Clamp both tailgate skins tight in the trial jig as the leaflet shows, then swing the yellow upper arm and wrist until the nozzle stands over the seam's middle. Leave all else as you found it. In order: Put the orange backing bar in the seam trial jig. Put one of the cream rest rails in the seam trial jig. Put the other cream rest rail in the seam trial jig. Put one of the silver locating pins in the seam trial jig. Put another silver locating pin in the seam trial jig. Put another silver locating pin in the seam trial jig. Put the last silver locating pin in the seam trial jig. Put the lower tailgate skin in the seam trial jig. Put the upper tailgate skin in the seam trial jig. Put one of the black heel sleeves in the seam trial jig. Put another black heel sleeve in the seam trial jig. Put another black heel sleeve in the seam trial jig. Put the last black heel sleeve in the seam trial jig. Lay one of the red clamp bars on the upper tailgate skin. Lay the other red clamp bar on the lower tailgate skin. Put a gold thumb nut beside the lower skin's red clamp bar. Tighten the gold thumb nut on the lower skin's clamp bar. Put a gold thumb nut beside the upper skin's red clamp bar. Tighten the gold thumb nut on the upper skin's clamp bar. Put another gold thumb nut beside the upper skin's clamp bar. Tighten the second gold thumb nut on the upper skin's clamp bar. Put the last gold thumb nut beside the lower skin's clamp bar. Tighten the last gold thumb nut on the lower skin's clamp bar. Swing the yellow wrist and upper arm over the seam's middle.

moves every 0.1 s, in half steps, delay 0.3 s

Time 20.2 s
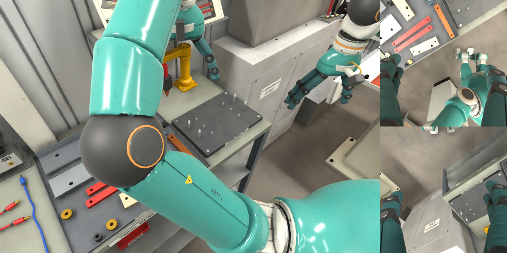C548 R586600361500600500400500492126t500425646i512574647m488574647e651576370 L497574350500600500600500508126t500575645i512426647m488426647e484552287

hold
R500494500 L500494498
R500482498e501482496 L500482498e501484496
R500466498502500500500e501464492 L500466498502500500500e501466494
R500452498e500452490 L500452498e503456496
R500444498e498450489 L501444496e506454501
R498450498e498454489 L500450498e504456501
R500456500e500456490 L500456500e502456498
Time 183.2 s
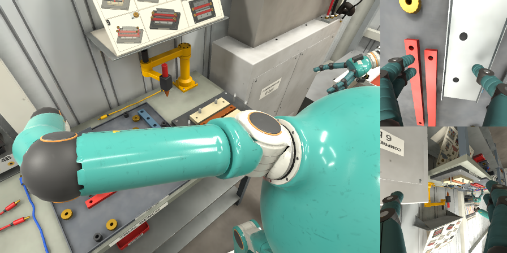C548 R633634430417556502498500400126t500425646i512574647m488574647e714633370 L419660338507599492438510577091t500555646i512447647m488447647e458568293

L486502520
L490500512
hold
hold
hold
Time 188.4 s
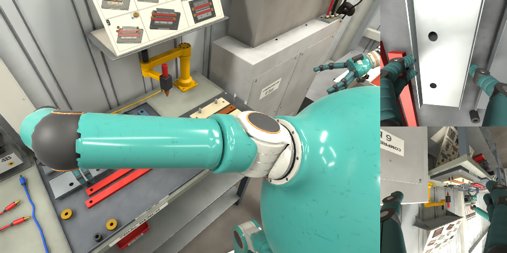C548 R633634430417556502498500400126t500425646i512574647m488574647e714633370 L413665346505600495439507579081t500548646i512450647m488450647e455570302

L498492500
L500496500t500485498i500516499m500515499
L500494500t500483497
Lt500484497i500516498m500516498
Lt500487497i500514498m500514498
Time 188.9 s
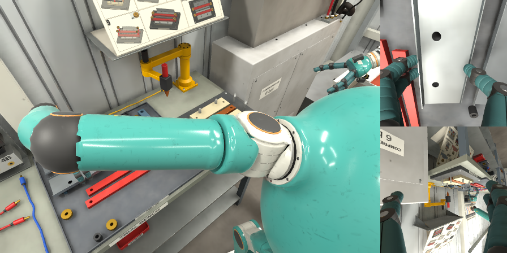C548 R633634430417556502498500400126t500425646i512574647m488574647e714633370 L413662346505600495439507579062t500537645i512458646m488457646e455569301

Lt500489498i500513498m500513498
Lt500501504i500502502m500502502
Lt500503504i500501502m500501502
Lt500502503i500501502m500501502
Lt500497501i500504501m500504501
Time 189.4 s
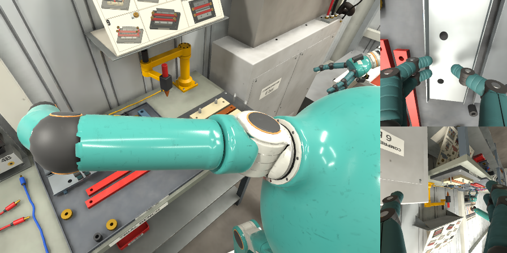C548 R633634430417556502498500400126t500425646i512574647m488574647e714633370 L413662346505600495439507579022t500517641i512479644m488478644e455569301

Lt500496500i500504500m500504500
Lt500496500i500505500m500505500
Lt500495500i500505500m500505500
Li500505500m500505500
Lt500496500i500505500m500505500
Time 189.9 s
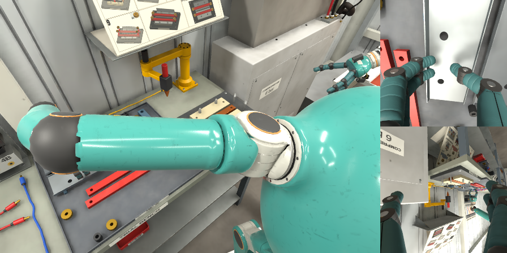C548 R633634430417556502498500400126t500425646i512574647m488574647e714633370 L413662346505600495439507579021t500518645i512480647m488479647e455569301

Lt500495500i500505500m500505500
Li500505500m500505500
Lt500495500i500505500m500505500
Lt500495500i500505500m500505500
Li500505500m500505500
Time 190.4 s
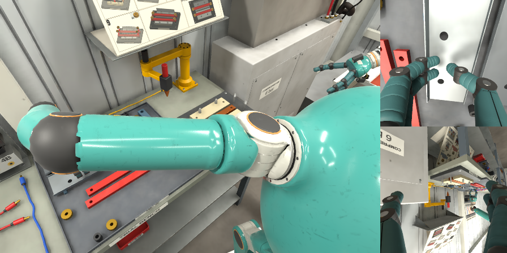C548 R633634430417556502498500400126t500425646i512574647m488574647e714633370 L413662346505600495439507579006t500511645i512488647m488487647e455569301

Lt500497500i500505500m500505500
L502500498t500497499i500503499m500503499
L505498495502502502500t500491496i500507497m500507497
L505496495t500485493i500511495m500511495
L505496495t500485492i500512494m500511494
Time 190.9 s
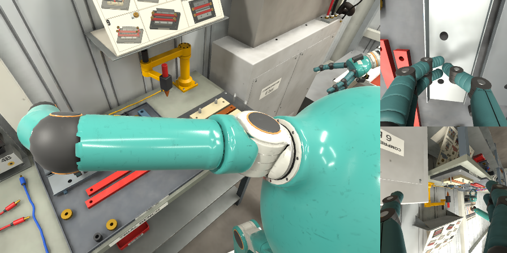C548 R633634430417556502498500400126t500425646i512574647m488574647e714633370 L413662346505600495439507579000t500506645i512494647m488493647e455569301

L505498495500502500500m500510495
L503498496t500489494i500510496
Lt500488493i500510495m500510496
hold
hold
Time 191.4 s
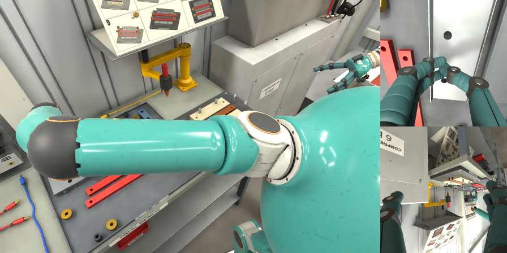C548 R633634430417556502498500400126t500425646i512574647m488574647e714633370 L414661345503600495440506580000t500501644i512496646m488496645e456569298

Lt500506500i500495500m500495500
Lt500507500
Lt500514505
Lt500514505i500495500m500494500
Lt500514504i500494500m500494500
Lt500515503i500494500m500493500
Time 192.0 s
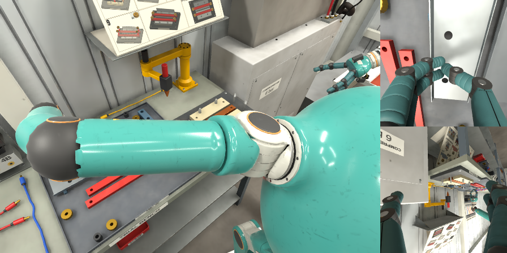C548 R633634430417556502498500400126t500425646i512574647m488574647e714633370 L414661345504600495440506580000t500508644i512493646m488492645e456569298

Lt500515503i500493501m500493501
Lt500515502i500492501m500492501
Lt500515501i500492501m500492501
Lt500515500i500492501m500492501
Lt500515500i500492501m500492501
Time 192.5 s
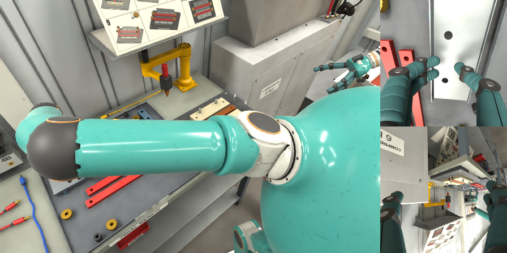C548 R633634430417556502498500400126t500425646i512574647m488574647e714633370 L414661345504600495440506580033t500533651i512483646m488482646e456569298

Lt500516498i500492500m500492500
Lt500515498i500492500m500492500
Lt500515497i500492500m500492500
Lt500515497i500492500m500491500
Lt500512497i500492500m500492500
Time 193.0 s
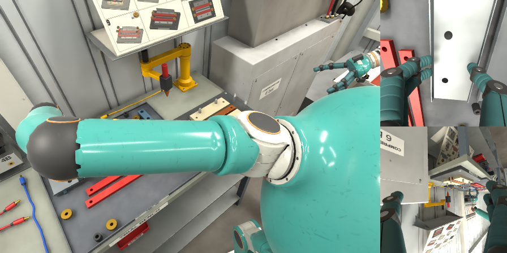C548 R633634430417556502498500400126t500425646i512574647m488574647e714633370 L414661345504600495440506580067t500555649i512472647m488471647e456569298

Lt500509498m500495500
Lt500507498
Lt500506499
Lt500505499
hold
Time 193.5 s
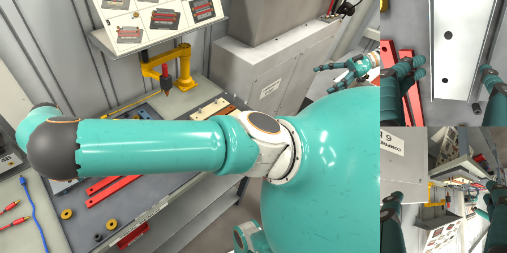C548 R633634430417556502498500400126t500425646i512574647m488574647e714633370 L414661345504600495440506580091t500571646i512463647m488463647e456569298

Lt500502499
Li500506500m500506500
hold
hold
Lt500499500
hold
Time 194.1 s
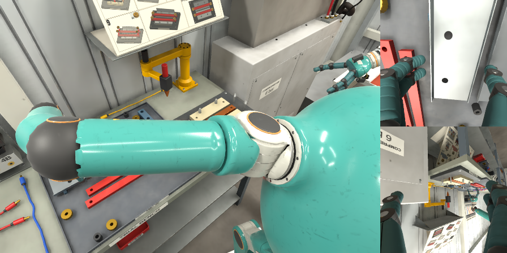C548 R633634430417556502498500400126t500425646i512574647m488574647e714633370 L414661345504600495440506580092t500576645i512466647m488466647e456569298

hold
hold
Lt500501500
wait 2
L501502496
L503504492
L504504490
L503504492
L503504494
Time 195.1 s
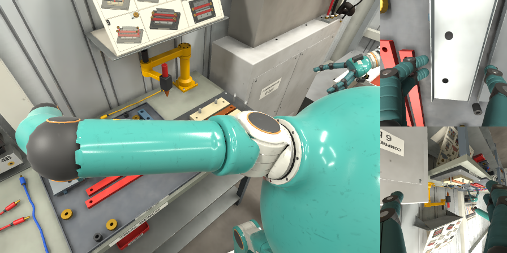C548 R633634430417556502498500400126t500425646i512574647m488574647e714633370 L415662344504600495440506580090t500576645i512469647m488468647e456569297

L503506496
L502506500
L502506500
L502504498
L503500494t500501500
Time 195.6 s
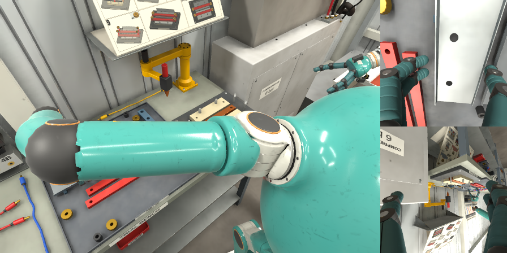C548 R633634430417556502498500400126t500425646i512574647m488574647e714633370 L415663343503600495440506580090t500576645i512469647m488468647e456569296

L505500495t500501500
L505502495t500502499
L505500495
L503500494t500499500
L503500494t500496501
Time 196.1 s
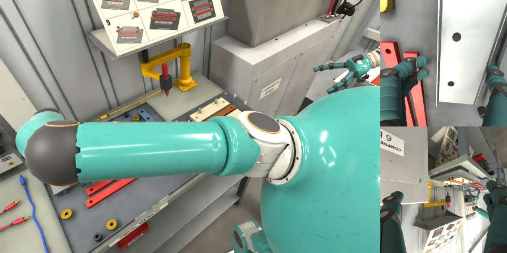C548 R633634430417556502498500400126t500425646i512574647m488574647e714633370 L416663342503600495440506580093t500579643i512469647m488468647e457568295

Lt500494502
Lt500492503
L499502504
L497504506t500495503
L495504507t500496503
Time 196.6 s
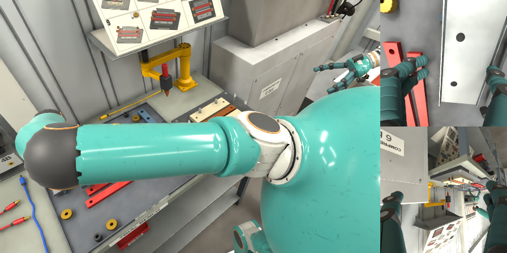C548 R633634430417556502498500400126t500425646i512574647m488574647e714633370 L417663341503600496440506580090t500576644i512469647m488468647e457568294

Lt500498502
Lt500504499
Lt500511495
Lt500512494
hold
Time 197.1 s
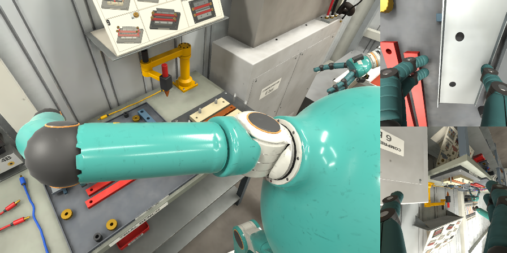C548 R633634430417556502498500400126t500425646i512574647m488574647e714633370 L416663342503600496440505580085t500571647i512469647m488468647e457568295

Lt500506496
Lt500502498
Lt500498500
L500498500t500492503
L500494500
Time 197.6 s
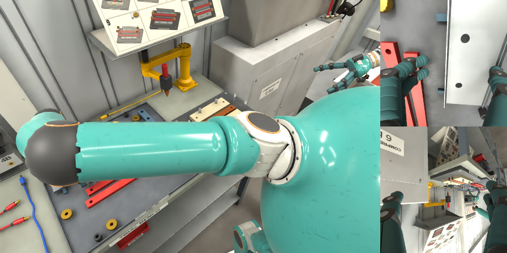C548 R633634430417556502498500400126t500425646i512574647m488574647e714633370 L416664342503600495440506580097t500583641i512469647m488468647e457569296

L500492500t500495503
L498492500
L498490500
L498490500
L500494500
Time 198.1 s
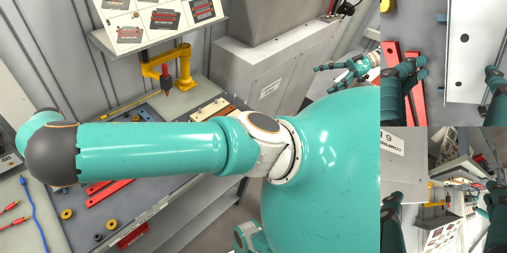C548 R633634430417556502498500400126t500425646i512574647m488574647e714633370 L416662342504600495440506580090t500576644i512469647m488468647e457568295

hold
hold
L503500496t500488502i500479500m500479500
L505500493498500500500t500482501i500477500m500477500
L510500488496498497500t500482500
L515502484496498497500
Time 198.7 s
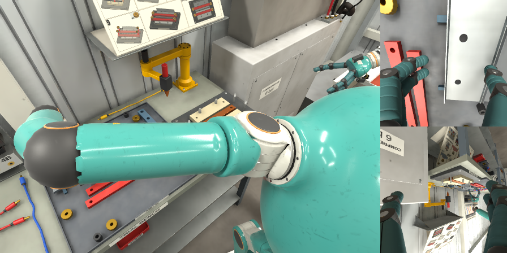C548 R633634430417556502498500400126t500425646i512574647m488574647e714633370 L416661342504600495440506580090t500573645i512466647m488466647e457568294

L518502481494498497500
L516502480495496495500t500499500
L513504484
L510504488496498497500
L510504492
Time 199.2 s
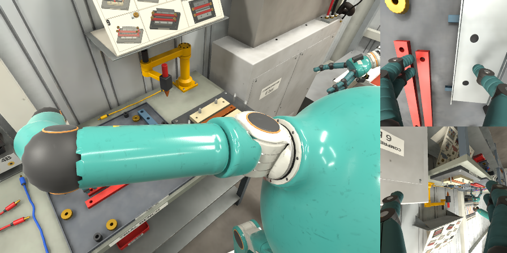C548 R633634430417556502498500400126t500425646i512574647m488574647e714633370 L420661337506599491439511578092t500555645i512446647m488446647e458568292

L507502493
L505502495
L501502496498500500500e499506496
hold
hold
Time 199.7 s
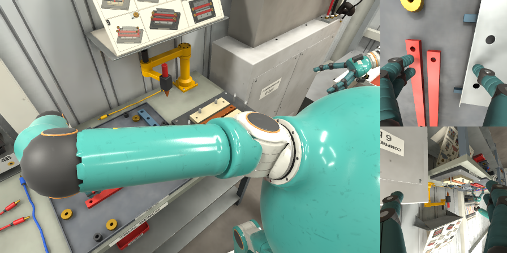C548 R633634430417556502498500400126t500425646i512574647m488574647e714633370 L422662335508599490438513577092t500556646i512446647m488446647e459567290

hold
hold
L503500496
L505500495
L507500493
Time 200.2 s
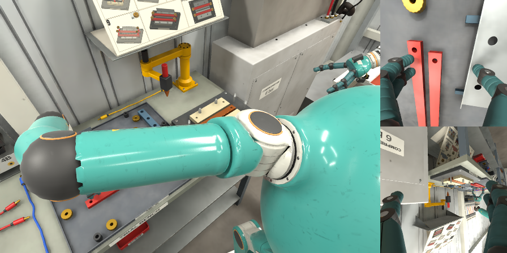C548 R633634430417556502498500400126t500425646i512574647m488574647e714633369 L422662335508599489438513577092t500556646i512446647m488446647e458568290

L507502493
L508502491
L508500491
L505500493
L503500492
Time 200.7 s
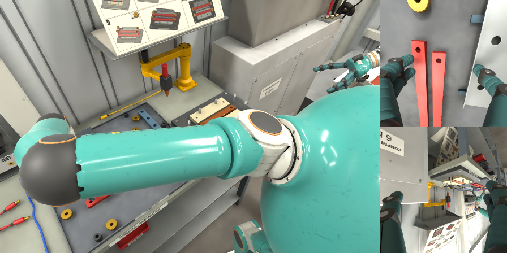C548 R633634430417556502498500400126t500425646i512574647m488574647e714633369 L424662333508599489438513577093t500556645i512446647m488446647e459568288

L506500491
L506500491t500498500
L505500493
L505500493
L505500493
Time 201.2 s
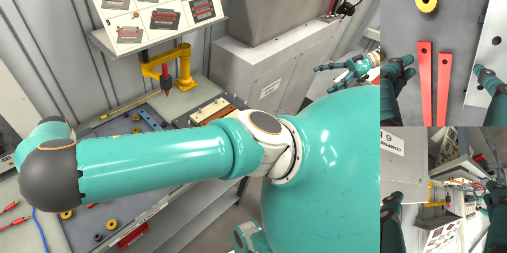C548 R633634430417556502498500400126t500425646i512574647m488574647e714633369 L425662331508599489438513577093t500556645i512446647m488446647e460568285

L507500493
L505498495
hold
L500500500
hold
